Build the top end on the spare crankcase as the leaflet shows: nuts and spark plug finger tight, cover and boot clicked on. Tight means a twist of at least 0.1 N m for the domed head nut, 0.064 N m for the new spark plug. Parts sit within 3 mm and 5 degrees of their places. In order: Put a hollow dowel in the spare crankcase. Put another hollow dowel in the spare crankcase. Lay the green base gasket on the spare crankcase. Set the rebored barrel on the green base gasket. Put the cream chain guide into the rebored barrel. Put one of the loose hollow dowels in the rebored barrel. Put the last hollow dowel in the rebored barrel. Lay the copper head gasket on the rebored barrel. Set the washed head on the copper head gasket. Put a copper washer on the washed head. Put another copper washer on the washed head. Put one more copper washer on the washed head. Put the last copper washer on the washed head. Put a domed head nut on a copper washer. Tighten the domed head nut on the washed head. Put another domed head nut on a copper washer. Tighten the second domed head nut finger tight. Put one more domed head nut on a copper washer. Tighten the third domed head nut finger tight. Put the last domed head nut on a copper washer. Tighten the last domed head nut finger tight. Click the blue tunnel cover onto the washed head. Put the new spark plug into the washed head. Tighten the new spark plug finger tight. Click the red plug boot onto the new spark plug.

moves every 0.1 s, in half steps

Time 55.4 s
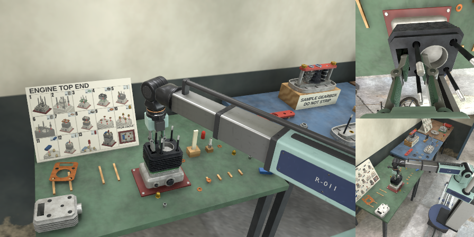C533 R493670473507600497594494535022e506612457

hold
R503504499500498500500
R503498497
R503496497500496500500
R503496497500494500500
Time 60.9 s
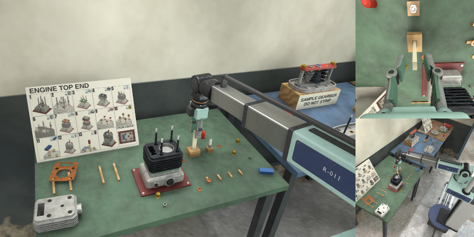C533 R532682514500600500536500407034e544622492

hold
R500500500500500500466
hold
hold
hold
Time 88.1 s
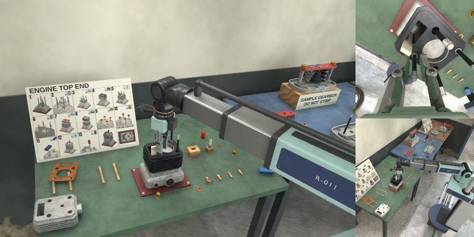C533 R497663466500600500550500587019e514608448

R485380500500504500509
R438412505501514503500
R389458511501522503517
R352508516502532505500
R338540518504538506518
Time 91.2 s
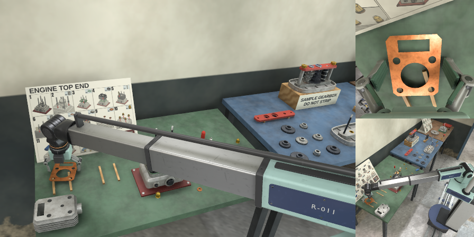C533 R404710479498599517600501510096e426649457

hold
hold
hold
hold
R504464500500492500500
R513428500498482499500
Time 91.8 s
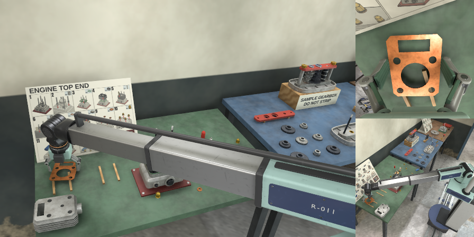C533 R404707479497599517599501512090e427648457

R538394498496466498500
R562382495492454498500
R584384494491444496500
R599388495487436494500
R610398491488430492500
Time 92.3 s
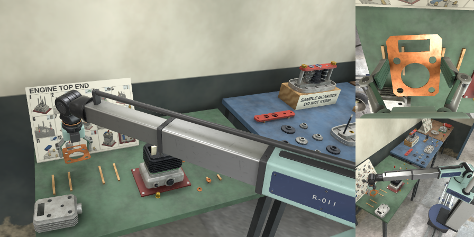C533 R419684478495599509589500546089e440627459

R616404491488426492500
R622412492491424491500
R625416491494422493500
R629422493497420497500
R631426492500420500500
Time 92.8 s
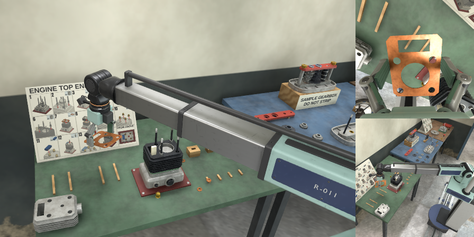C533 R444666476496600502551500586089e464610460

R635432493501420507500
R636436492503422512500
R638442492503424517500
R638446491503428521500
R640454491501432522500
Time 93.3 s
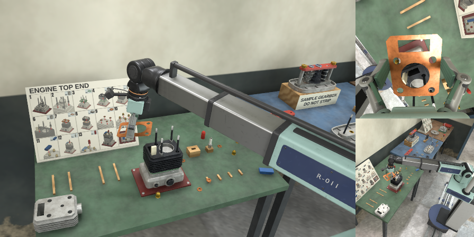C533 R473653475485599499498500600089e496599458

R641468490499438522500
R628494490497446516500
R604518493497456512500
R568524496498472508500
hold
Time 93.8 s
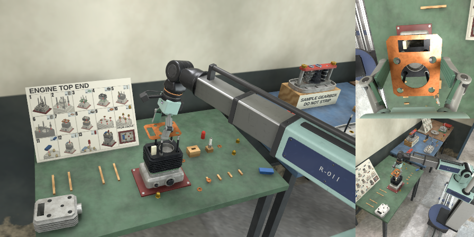C533 R495654474476597491466500594089e524599459

hold
R500502500500498500500
R500502500
hold
hold
R500502500498500499500
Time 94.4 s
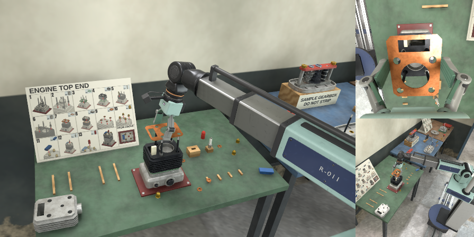C533 R496654473476597491465500593089e525600459

R500510500497500501500
R500526500
R500544500
R500558500
R500564500
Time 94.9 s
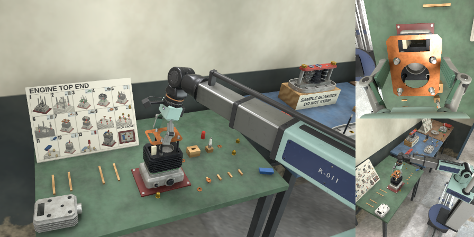C533 R496660473475596490464501593089e526605460

R502566501
R502560501
R502542501
hold
R500506500
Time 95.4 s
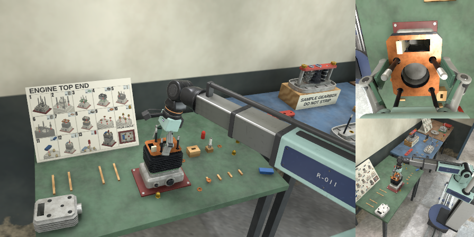C533 R496671474475596490465501593090e526615460

hold
hold
R500502500
R500504500
R500508500
R500512500
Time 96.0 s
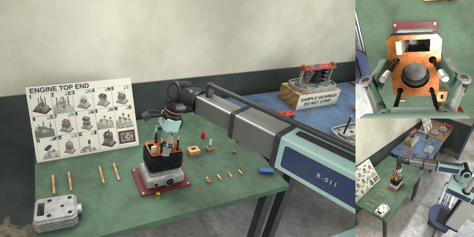C533 R496672473475596490465501593089e526615460

hold
hold
hold
R499504502
R499506502498500499514
hold
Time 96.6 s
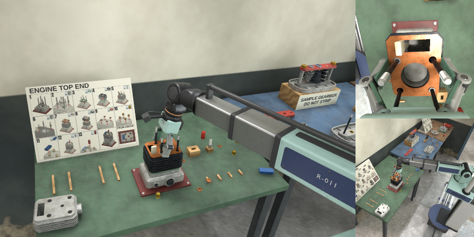C533 R496673473475596490465500593090e526616460

hold
hold
R500502500
hold
hold
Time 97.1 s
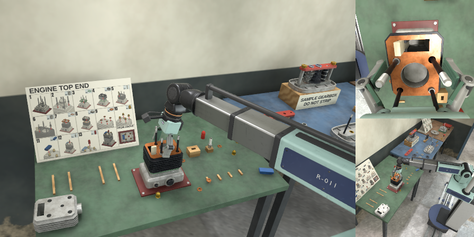C533 R496673474475596490465501593096e526617460

R500468500
R500430500
R498392499500502500500
R492378494500504500491
R457396474502518496500
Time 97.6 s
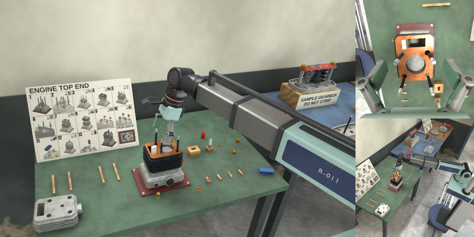C533 R495657473475596490466501594096e525604460

R415428450502532495483
R378468429502546492500
R362500422502556492490
R357520419500562491500
R357532417500568491490
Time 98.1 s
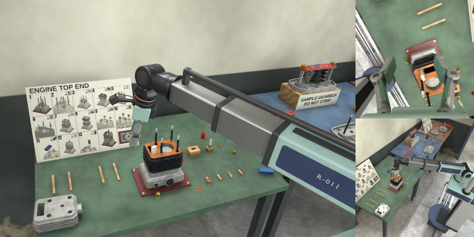C533 R473652461479598499496501600070e504597445

R357540417499572488500
R360544416499574488491
R362550417496576489500
R364554418494576489482
R365558421493576490500
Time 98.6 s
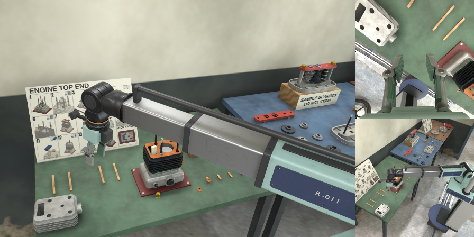C533 R441662442490599506552500585037e472605428

R365562421493576490485
R367566421493574492500
R369570421492570494491
R373578422490566493500
R379584427491560496500
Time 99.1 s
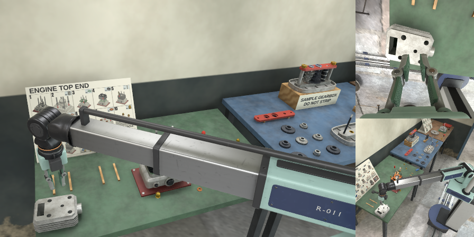C533 R414677425498600503587500549019e441617415

R398590438493550497500
R422588454494540499500
R455562473496526500500
R477534487
hold
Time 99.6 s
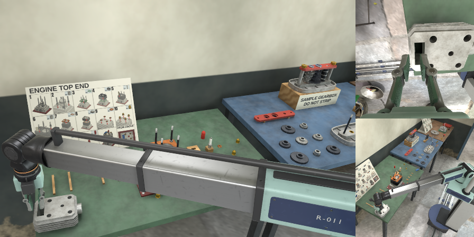C533 R401690418500600500596500528019e425630410

hold
hold
hold
R496512500
R491524500
R489536499
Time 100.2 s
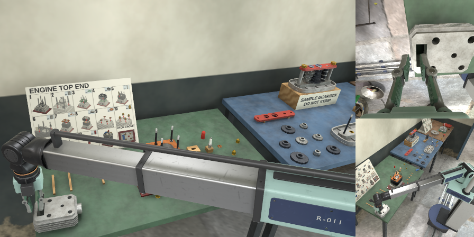C533 R400693418500600500596500528019e424632410

R494540499
R497540501
R500540500500500500496
R500538500
R500534500
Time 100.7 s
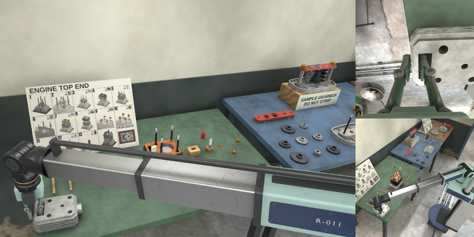C533 R400701418500600500596500528015e423639410

R500532500
R500528500
R500524500
R500518500
hold
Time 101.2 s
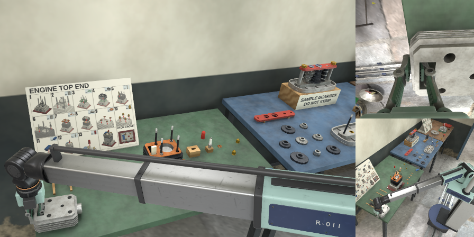C533 R400706418500600500596500528015e423644410

hold
hold
R502502501500500500485
hold
hold
hold
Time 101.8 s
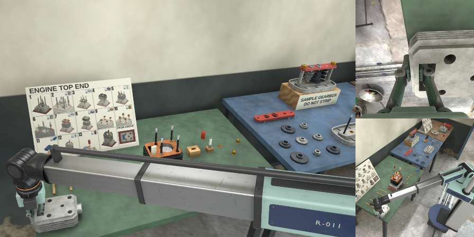C533 R400707418500600500596500528012e423645410

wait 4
R500490500
R500482500
R500472500
R500464500
R500460500
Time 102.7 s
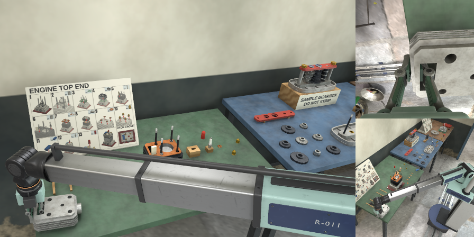C533 R400705418498600499596502528012e424643410

R503456499
R503448499503500493500
R500454500
R500464500502500492500
hold
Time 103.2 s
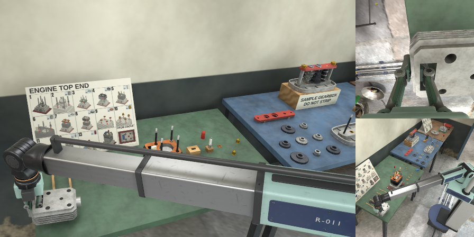C533 R400697418499600500596501528012e424636410

hold
R502490501502500495500
hold
hold
R503476499
R504460500
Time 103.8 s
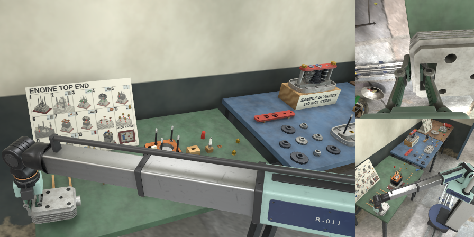C533 R400696418499600500596501528012e424636410

R511438505502500492500
R519426511
R531420519
R539422520502498495500
R546424525
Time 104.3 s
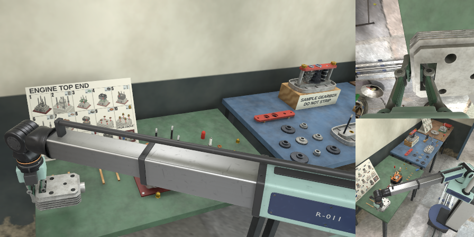C533 R405682421500600500596500529012e427624412

R551428528
R554432531502498495500
R558434533
R559440534
R561442535501498494500
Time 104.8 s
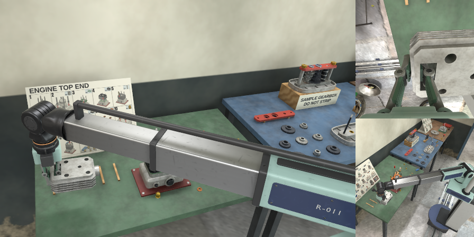C533 R416671427501600500595499530012e437613417

R562444537
R564446538
R565448536502498495500
R567450537
R567450537502498495500
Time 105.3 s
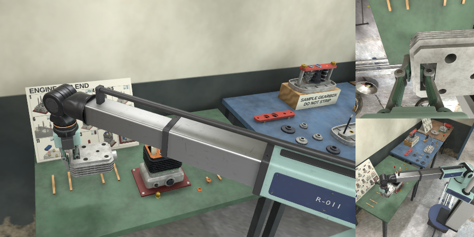C533 R429661435501600500595499531012e450605424

R567452537
R568454540502498495500
R568456540
R568456540502498495500
R569460541
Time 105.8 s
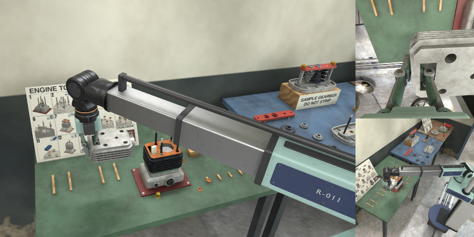C533 R442654444501600500595499532012e462598430

R570460539501498494500
R572462540
R570462539502498492500
R571464541
R571466541502498495500
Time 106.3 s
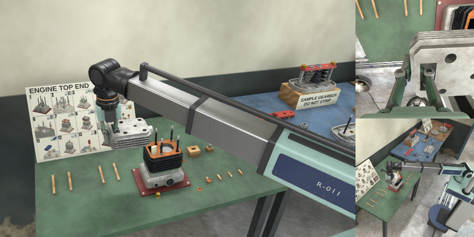C533 R455648451502600500594498534012e475593437

R573468542502498495500
R573470542
R573474542
R573478542
R573482542502498495500
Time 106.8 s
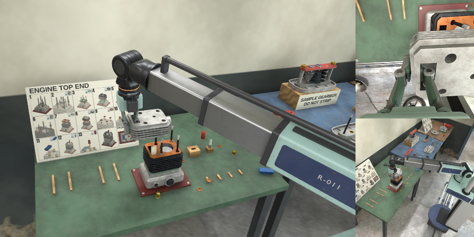C533 R472644461502600500594498535012e489589445

R573488542
R571498541
R558512533
R542522524
R523516513
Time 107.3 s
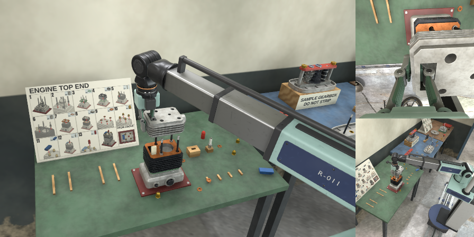C533 R484647469502600500594498535012e501591451

R511506505503500493500
hold
R503492499
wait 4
R503490499
hold
hold
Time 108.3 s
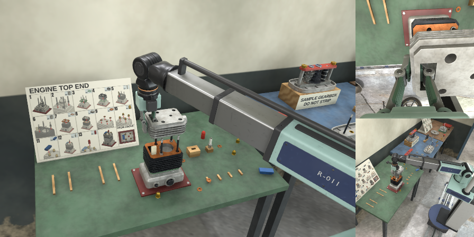C533 R484648469503600501593497535012e501593452

R503500499
R503512499
R503524499
R503532499
R503536499
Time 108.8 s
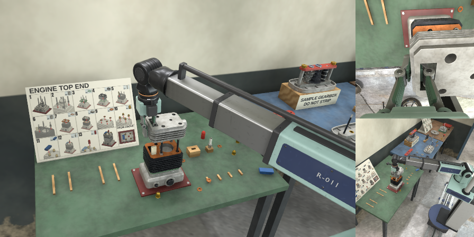C533 R485653469503600501593497535012e502596452

R501540498
R501540498
R501542498
R500540500
R503536499
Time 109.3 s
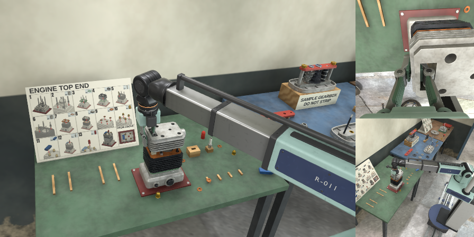C533 R485663469503600501593497535012e502605452

R503522499
R503506499
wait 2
R501492498
hold
R500492500
R500494500
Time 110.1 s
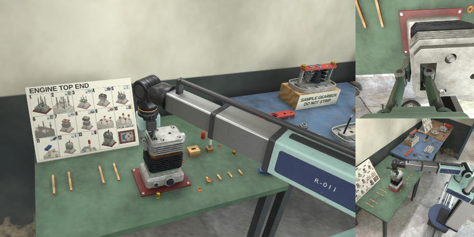C533 R485667469503600501593497535012e502609452

R499498502
R502500501
R502504501
R503504499
R501502498
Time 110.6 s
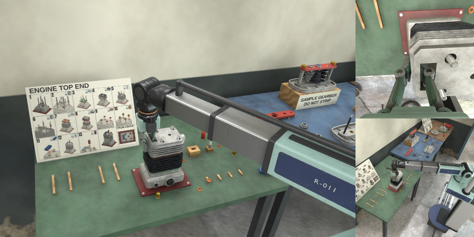C533 R485669469503600501593497535012e502611452

R501498498
R501494498502500495500
hold
hold
R500502500500500500514
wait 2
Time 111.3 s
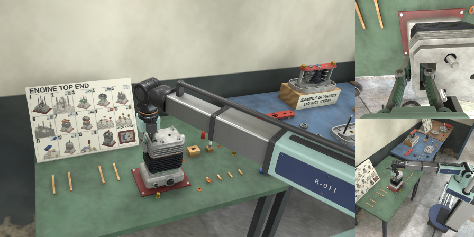C533 R485669469502600501594498535018e502611452

hold
R504502502501500498491
hold
hold
hold
hold
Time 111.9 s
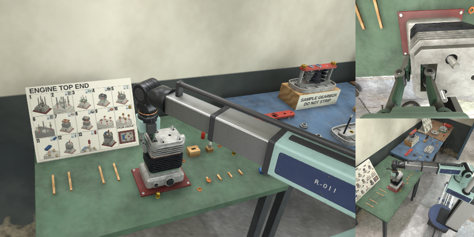C533 R485669469503600501593497535014e501611452

hold
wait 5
R498466499
R500428500
R507390499
R521372497
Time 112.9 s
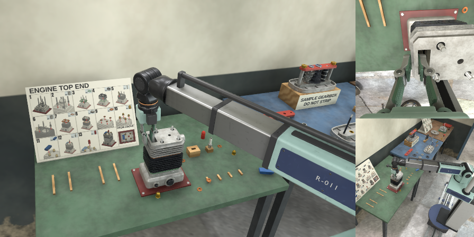C533 R485660469503600501593497535014e502603452

R560378490
R601396485500500500507
R638430477
R657466475499500502500
R657516475
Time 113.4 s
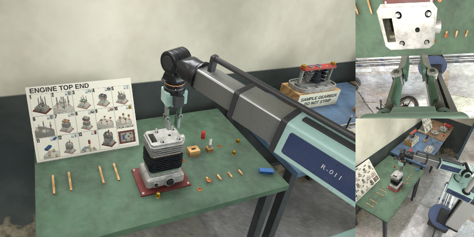C533 R508641466502600501593498535021e521587448

R647558477
R624602480
R600628484500502500506
R574648488499502502500
R557658491
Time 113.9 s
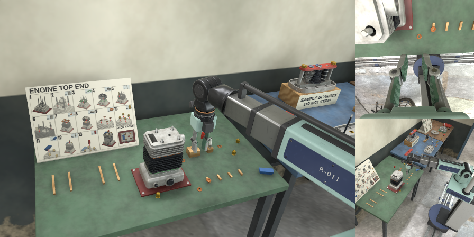C533 R531664462501600500594499535027e544604442

R538664493
R527666495
R517662497
R510648498499500502500
R505602498
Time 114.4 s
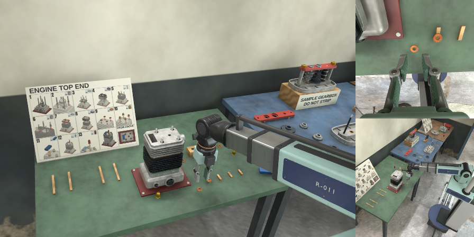C533 R536697461500600500594500535027e550632442

hold
R501516498
hold
hold
hold
R498518499
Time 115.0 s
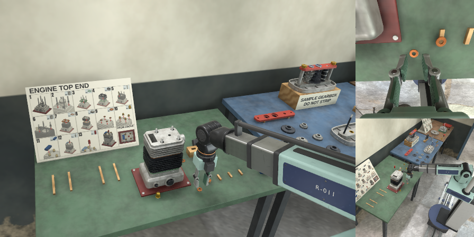C533 R536701461500600500594500535027e550638442

R496536498
R496542498
R498532499
R501518498
hold
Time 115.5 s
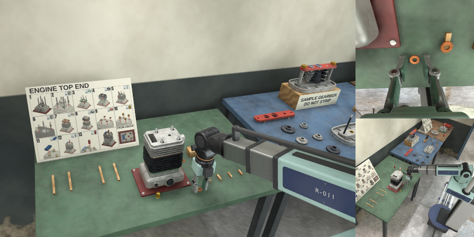C533 R535708461500600500594500535027e550643442

hold
R500502500500500500487
hold
hold
hold
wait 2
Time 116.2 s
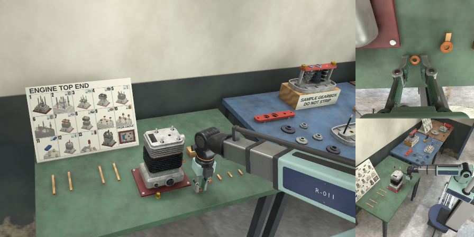C533 R536708461500600500594500535019e550643442

R500502500500500500493
hold
R500502500500500500504
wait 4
R497462501
R496418500
R491376500
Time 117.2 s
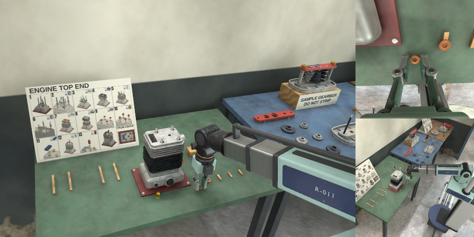C533 R535703461500600500594500535018e550639441

R487356500
R479350503
R470346504
R461348504
R452350504
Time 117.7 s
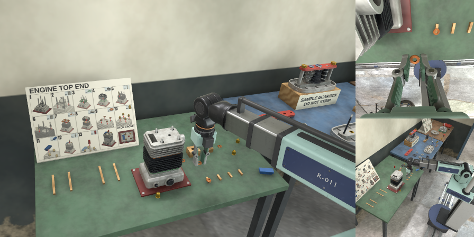C533 R530672461500600500594500535018e546613442

R439356508
R428362509
R411374512
R395392514
R381438516
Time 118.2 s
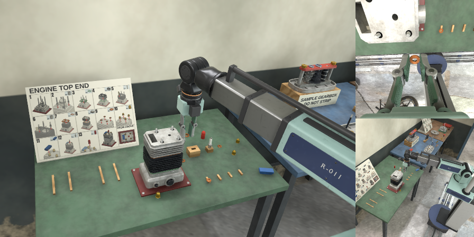C533 R515644463500600500594500535018e532590444

R376488516
R402542512
R437574509
R472564503
R491538500
